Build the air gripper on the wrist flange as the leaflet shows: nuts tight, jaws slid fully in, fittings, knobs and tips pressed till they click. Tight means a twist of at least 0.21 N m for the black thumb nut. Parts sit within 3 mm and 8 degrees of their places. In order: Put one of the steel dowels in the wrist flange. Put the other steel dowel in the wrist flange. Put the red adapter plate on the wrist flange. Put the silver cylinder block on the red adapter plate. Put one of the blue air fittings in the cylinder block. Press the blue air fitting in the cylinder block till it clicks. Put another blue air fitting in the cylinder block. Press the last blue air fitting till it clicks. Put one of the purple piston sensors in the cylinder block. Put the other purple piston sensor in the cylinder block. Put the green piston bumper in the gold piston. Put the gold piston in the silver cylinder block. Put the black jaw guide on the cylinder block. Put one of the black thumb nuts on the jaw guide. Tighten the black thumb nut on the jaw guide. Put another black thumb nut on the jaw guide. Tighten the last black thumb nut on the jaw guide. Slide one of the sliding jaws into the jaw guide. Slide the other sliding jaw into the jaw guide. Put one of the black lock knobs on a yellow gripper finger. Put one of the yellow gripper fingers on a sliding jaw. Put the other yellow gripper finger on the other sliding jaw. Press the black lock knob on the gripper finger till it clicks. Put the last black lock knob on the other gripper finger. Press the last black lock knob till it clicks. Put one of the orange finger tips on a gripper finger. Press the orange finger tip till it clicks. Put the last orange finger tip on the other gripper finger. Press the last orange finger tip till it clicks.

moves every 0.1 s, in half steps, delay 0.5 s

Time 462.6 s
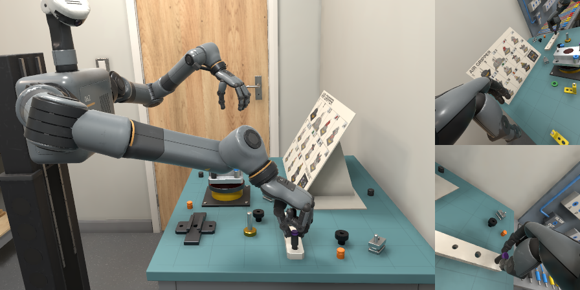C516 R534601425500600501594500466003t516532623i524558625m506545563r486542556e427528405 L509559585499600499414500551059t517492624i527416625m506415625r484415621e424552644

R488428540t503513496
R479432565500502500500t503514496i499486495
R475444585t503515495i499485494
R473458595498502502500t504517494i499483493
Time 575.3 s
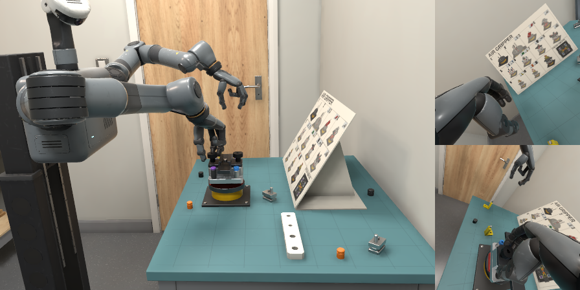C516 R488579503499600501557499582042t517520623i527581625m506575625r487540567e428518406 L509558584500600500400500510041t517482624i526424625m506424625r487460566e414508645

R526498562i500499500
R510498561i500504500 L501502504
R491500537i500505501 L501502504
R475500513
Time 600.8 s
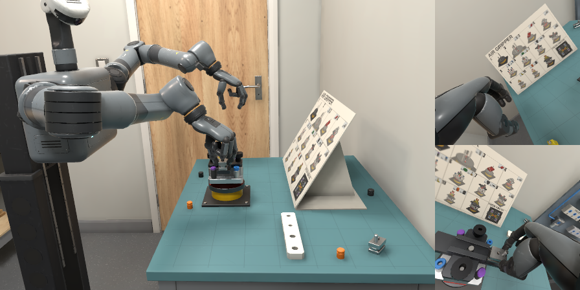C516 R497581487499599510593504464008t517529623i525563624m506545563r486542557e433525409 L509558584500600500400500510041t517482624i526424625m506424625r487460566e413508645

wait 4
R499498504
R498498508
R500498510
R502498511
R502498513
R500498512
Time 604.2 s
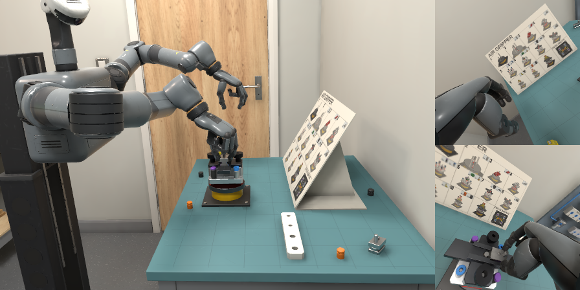C516 R498580496500600510593504463007t514530623i525562625m506545563r486542557e441526415 L509558584500600500400500510041t517482624i526424625m506424625r487460566e413508645

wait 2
Rt505514496i499486495
Rt501502499i500497499
Rt500499500i500501500
R500500500t500499500i500501500
Rt500499500i500502500
Rt500498500i500502500
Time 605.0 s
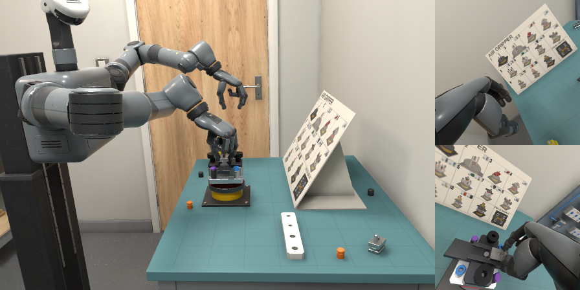C516 R498580496500600510593504463008t515529623i525562625m506545563r486542557e441526415 L509558584500600500400500510041t517482624i526424625m506424625r487460566e413508645

Rt501495500i501505500m500499503r500499503
Rm500498507r500499505
Rt501497500m500498508r500499505
Rt501500500m500500507r500499506
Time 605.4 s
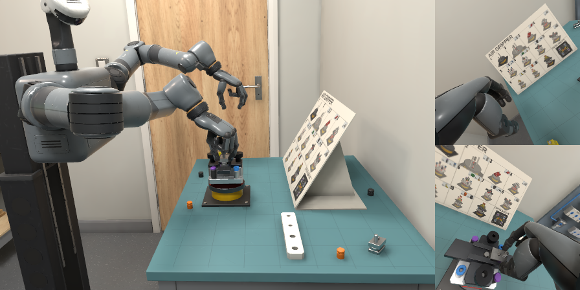C516 R498580496500600510593504464011t515527623i525565625m506545563r486542557e441526415 L509558584500600500400500510041t517482624i526424625m506424625r487460566e413508645

Rm500501505r500499505
Rt501500500
hold
Rm500500501r500500501
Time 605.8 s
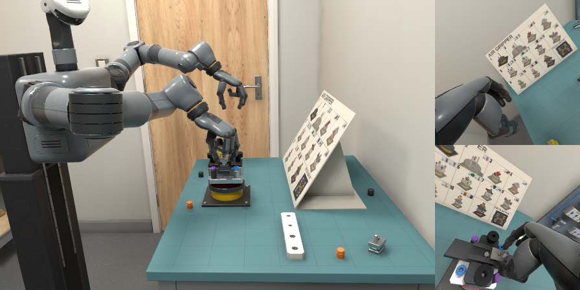C516 R498580496499600510593504463017t515523623i526569625m506543569r487541561e441526415 L509558584500600500400500510041t517482624i526424625m506424625r487460566e413508645

hold
R500496502
R497486504500498500500
R497474505
R497460504
R498448502
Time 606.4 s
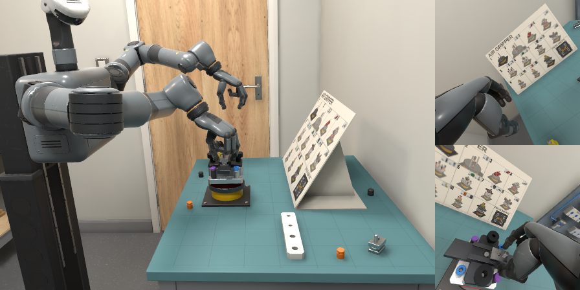C516 R498580496499600510593504463017t517523623i526570625m506544574r487540566e441526415 L509558584500600500400500510041t517482624i526424625m506424625r487460566e413508645

R498442500500500502500
R498442498
R498450498
R500462500e498478502
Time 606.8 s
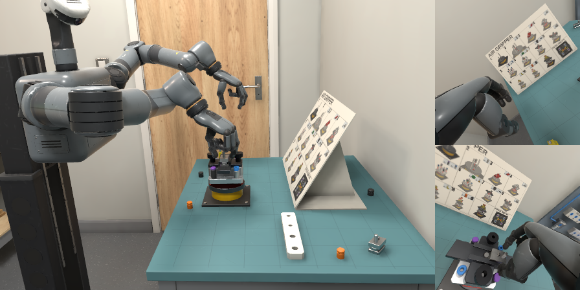C516 R498576497499600510593504464017t517523623i526570625m506544575r487540567e441524415 L509558584500600500400500510041t517482624i526424625m506424625r487460566e413508645

hold
R500494500
hold
hold
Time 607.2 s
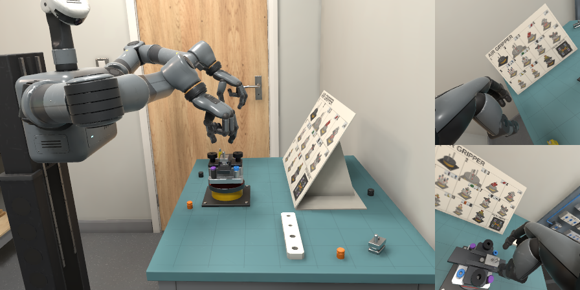C516 R497564497499600510593504464017t517523623i526570625m506544575r487540567e441520415 L509558584500600500400500510041t517482624i526424625m506424625r487460566e413508645

B503500500
B513500500
B529500501
B542500503
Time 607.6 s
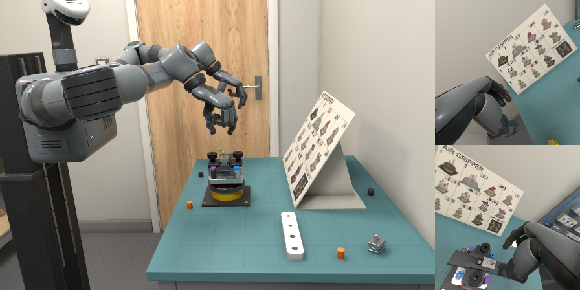C516 R498560497499600510593505464017t517523623i526570625m506544575r487540567e441518416 L509558584500600500400500510041t517482624i526424625m506424625r487460566e413508645

B549501505
B547501504
B539501502
B523500500
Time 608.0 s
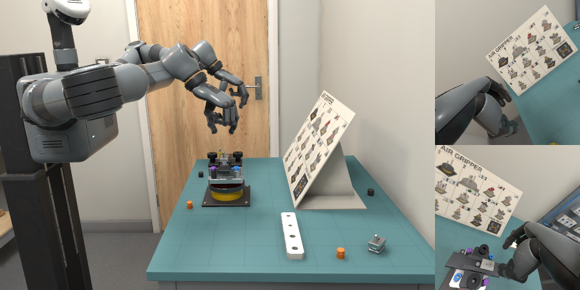C516 R501559496500600509593504463017t517523623i526570625m506544575r487540567e446518415 L513557583501600500401501511041t517482624i526424625m506424625r487460566e420508644

hold
hold
hold
hold
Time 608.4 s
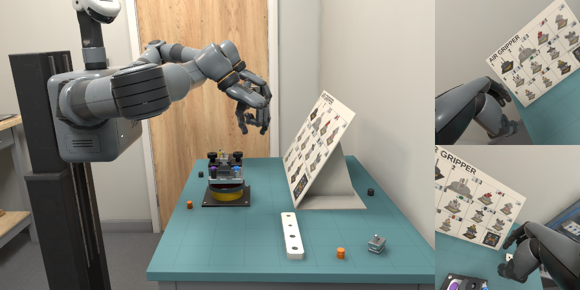C516 R524561495498600509593505464017t517523623i526570625m506544575r487540567e466518413 L535559582499600500400499510041t517482624i526424625m506424625r487460566e438508643

R506504499
hold
hold
hold
